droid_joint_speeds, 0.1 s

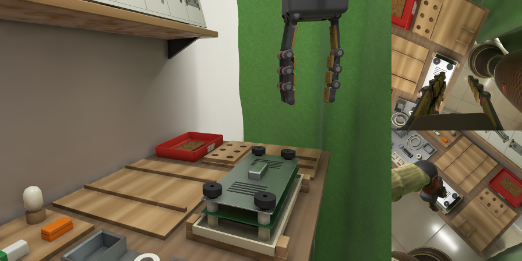R joints 26 -3 35 108 0 40 75, 428 -194 1009, 0 0 -100, -98 20 0, 58. Torso joints 255. Camera 705 248 1056, -16 -96 -22, -98 18 -3

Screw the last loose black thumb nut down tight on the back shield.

[-0.02, -0.05, 0.00, 0.06, 0.00, -0.01, 0.02, 0.56, 0.000]
